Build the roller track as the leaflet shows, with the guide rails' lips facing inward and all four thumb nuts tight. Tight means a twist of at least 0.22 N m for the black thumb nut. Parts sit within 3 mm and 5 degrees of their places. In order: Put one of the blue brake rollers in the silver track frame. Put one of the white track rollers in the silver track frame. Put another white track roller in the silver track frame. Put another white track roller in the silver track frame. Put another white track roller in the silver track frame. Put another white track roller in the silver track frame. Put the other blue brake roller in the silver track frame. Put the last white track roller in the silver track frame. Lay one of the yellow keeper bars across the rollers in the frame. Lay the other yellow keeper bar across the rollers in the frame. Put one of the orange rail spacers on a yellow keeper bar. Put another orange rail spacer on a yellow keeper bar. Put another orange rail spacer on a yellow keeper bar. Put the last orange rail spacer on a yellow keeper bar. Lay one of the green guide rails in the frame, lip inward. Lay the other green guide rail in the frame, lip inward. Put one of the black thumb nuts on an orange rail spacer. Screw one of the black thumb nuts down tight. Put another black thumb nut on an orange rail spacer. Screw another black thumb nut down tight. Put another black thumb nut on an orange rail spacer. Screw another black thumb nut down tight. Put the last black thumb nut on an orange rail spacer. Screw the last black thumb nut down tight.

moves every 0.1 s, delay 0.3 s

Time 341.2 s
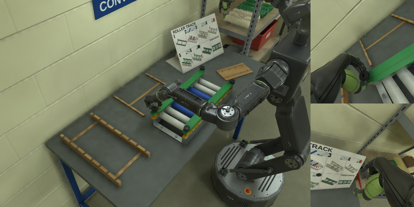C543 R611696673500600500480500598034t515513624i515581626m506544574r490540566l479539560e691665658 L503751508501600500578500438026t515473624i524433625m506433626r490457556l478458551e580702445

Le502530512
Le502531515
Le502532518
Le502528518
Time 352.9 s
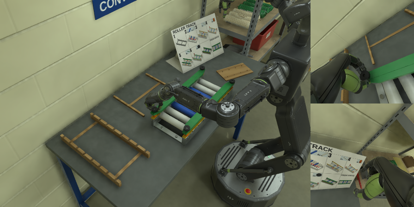C543 R611696673500600500480500598034t515513624i515581626m506544574r490540566l479539560e691665658 L503752508500600500586500448024t521473624i523434625m506436625r490457556l478458551e580694444

L503498501501515500500t487473490
hold
L504499502500502499500
Lt498476491m500511495
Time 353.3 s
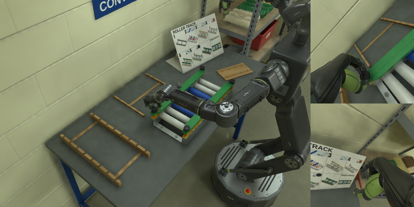C543 R611696673500600500480500598034t515513624i515581626m506544574r490540566l479539560e691665658 L502752508499600500561500421023t517473624i523433625m506437625r490457556l478458551e578695445

hold
L504499502500505499500e497501504
L505499502500516499500t500476492i498517495e493504509
L505499502500527499500e489510516
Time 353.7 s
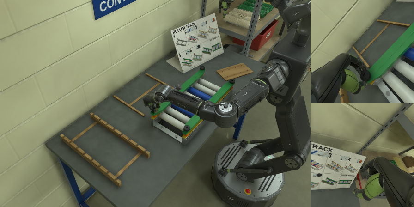C543 R611696673500600500480500598034t515513624i515581626m506544574r490540566l479539560e691665658 L502752508499600500560500420022t511472623i524433625m506437625r490457556l478458551e578695445

L505499502500534499500e484514524
L506499503500537498500
L507499503499535498500t494475491i499520494m500508497
L510498502499527499500t502481493i499521493
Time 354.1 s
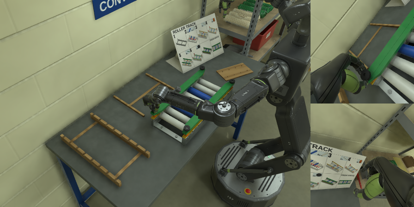C543 R610696673500600500480500598034t515513624i515581626m506544574r490540566l479539560e691665658 L502752507499600500532500405022t516473624i523431626m506439624r490457556l478458551e575698450

L511499501499516499500t510480493i499516495m500505497
L512499498t512487495
hold
hold
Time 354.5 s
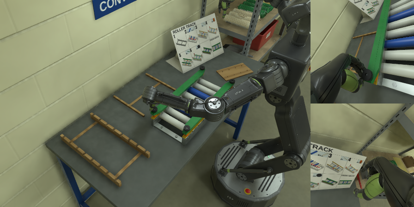C543 R610696673500600500480500598034t515513624i515581626m506544574r490540566l479539560e692665658 L500752509498600501497500400005t505460620i522435625m506446622r490457556l478458551e569701460

Lt511489497i500513496m500501500l500500501
Lt509500501i501505498m500493502r500501502
Lt507516504i502494500m500482504r500502507l501502505
Lt509523504i502490500m500479503r500502509l501502507
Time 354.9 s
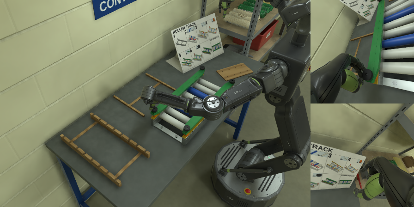C543 R610696673500600500480500598034t515513624i515581626m506544574r490540566l479539560e692665658 L500751509498600500495500400005t506460620i521434625m506446621r490457556l478458551e569701460

Lt511523504i502490500m500481502l501502506
Lt511515502i501494500m500491501r500501503l500501504
Lt502504500m500498500r500500501l500500502
Lt499499500r500500501
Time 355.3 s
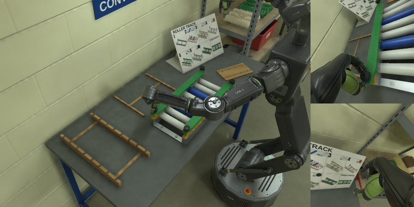C543 R612695673500600500480500598034t515513624i515581626m506544574r490540566l479539560e691665658 L504751508499600500494500400041t513481624i523424625m506425625r490460565l479461558e570701460

hold
hold
L503497500500495500500t500499500
L502498500500482500500
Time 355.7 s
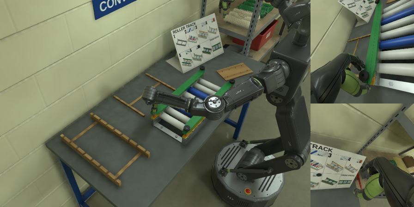C543 R610696673500600500480500598034t515513624i515581626m506544574r490540566l479539560e691665658 L503752508500600500494500400047t515485624i524422625m506423625r490460566l478461560e569702461

L502498499500470500500
L501498499500461500500
L501498500501458500500
L502499501501460501500
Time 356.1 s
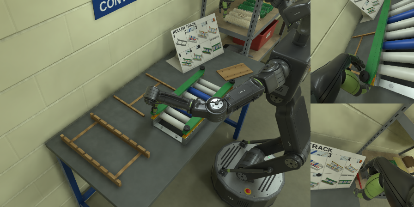C543 R611696673500600500480500598034t515513624i515581626m506544574r490540566l479539560e691665658 L503752508501600499518499402046t515484624i524422625m506423625r490460566l478461560e573700454

L502499501501462501500
L502498501500463500500
L502498501500464499500
L501498500501464500500
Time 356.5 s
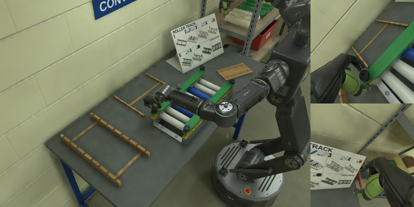C543 R611696673500600500480500598034t515513624i515581626m506544574r490540566l479539560e691665658 L503752508500600500575500434046t515484624i524422625m506423625r490460566l478461560e579694445

L500498500501465501500
L500498500500473501500
L501498501500487501500
L501498500500496500500
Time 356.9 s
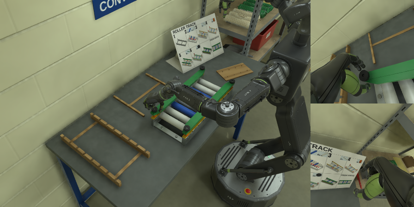C543 R611696673500600500480500598034t515513624i515581626m506544574r490540566l479539560e691665658 L503752508500600501598500479046t515484624i524422625m506423625r490460566l478461560e579695445

hold
hold
L502499500t500495500i500505500m500505500
hold
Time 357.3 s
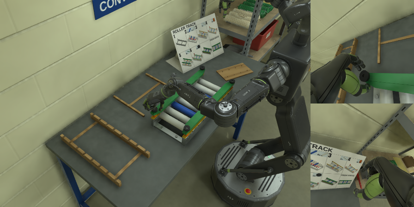C543 R611696673500600500480500598034t515513624i515581626m506544574r490540566l479539560e691665658 L503751508500600501599500486046t515484624i524422625m506423625r490460566l478461560e578696446

L502500500t500495500i500505500m500505500
Lt500496500i500505500m500505500
Lt500496500i500505500m500505500
L501498500t500496500i500505500m500505500
Lt500496500i500505500m500505500
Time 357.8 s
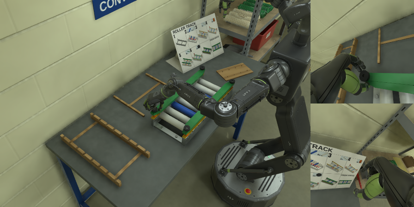C543 R611696673500600500480500598034t515513624i515581626m506544574r490540566l479539560e691665658 L503752508500600501599500486034t515478624i524429625m506429625r490460566l478461560e578696446

Lt500495500i500501500m500505500
L502498500500507500500t500495499i499503499m500502499
L502499500500520500500t501484496i498508498m500506497r500500497l501500498
L502499500500530500500t502474491i498514496m500511495
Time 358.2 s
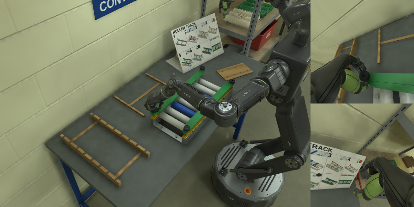C543 R611696673500600500480500598034t515513624i515581626m506544574r490540566l479539560e691665658 L503752508500600501599500486027t515476625i524433626m506434626r490460566l478461560e578696446

L502498501500534500500t501473490i498516495m500512495r500500497l501500497
L502498502500536500500t498474491r500500497
L503498502500535500500t494475491r500500497l500500498e497501504
L504498503500530501500t491475491r500500497l500500498
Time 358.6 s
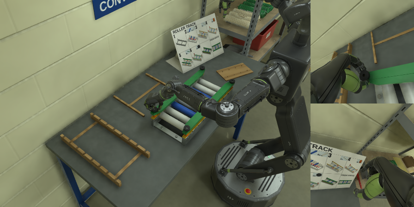C543 R611696673500600500480500598034t515513624i515581626m506544574r490540566l479539560e691665658 L503752508501600500590500456024t520473624i523432626m505435625r490460564l479461558e579694444

L503497502501517501500t489476491r500500497l500500498
L502498500501506500500
L502498500500502500500t487476491i499514496r500499497l500499498
Lt486476491l500499498
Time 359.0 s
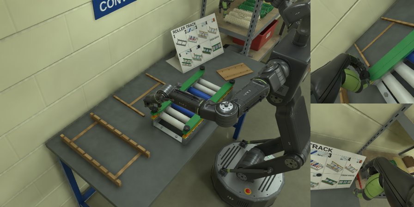C543 R611696673500600500480500598034t515513624i515581626m506544574r490540566l479539560e691665658 L503752508500600500561500421021t525471624i523434625m505436624r490460560l479461555e578695445

Lt494485495i500509497m501507497r500500499
Lt497496499i500502499m500502499r500501501l500501501
Lt500502500i500498500m500499500
Lt499504500i499497500m500496500r500500501
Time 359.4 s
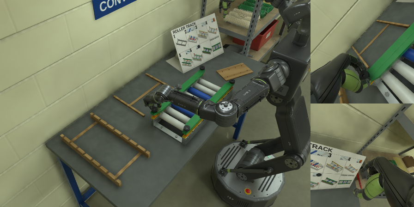C543 R611696673500600500480500598034t515513624i515581626m506544574r490540566l479539560e691665658 L503752508500600500561500420022t526472624i523433625m505436624r490460558l478460552e578695446

Lt498507500i500494500m500493500r500500501l500500501
L502498500t493512500i500490500m501488500r500500503l500500503
Lt492508501i501493501m501490501r500500503
Lt493504501i501497500m501495501l500500503
Lr500500502l500500503
